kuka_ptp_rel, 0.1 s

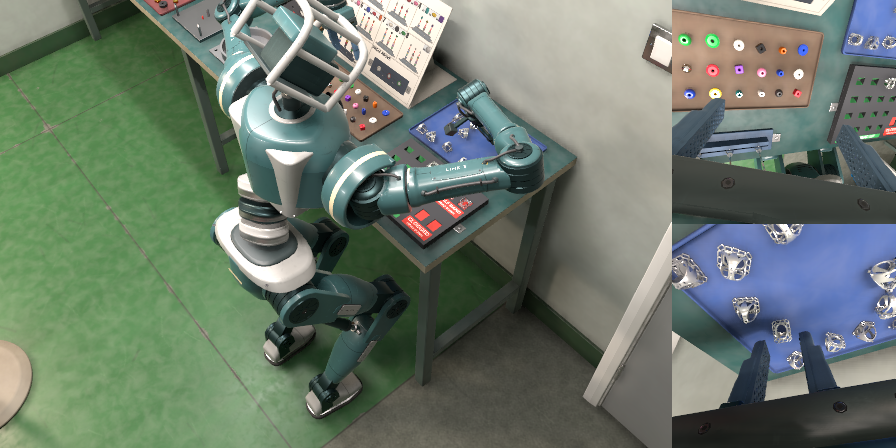R joints 106 41 -109 110 -106 74 -96, 506 -175 69, 39 -9 -92, 20 98 -1, 30. L joints 83 68 -55 118 -66 101 -130, 360 243 197, -1 -33 -94, -10 -94 33, 110. Torso joints 265. Base. Camera -522 -972 1343, 34 52 -78, 79 -61 -7

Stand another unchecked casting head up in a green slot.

R: PTP_REL {A1 -0.68, A2 -0.42, A3 -0.23, A4 -1.38, A5 -0.32, A6 -0.34, A7 -0.13}
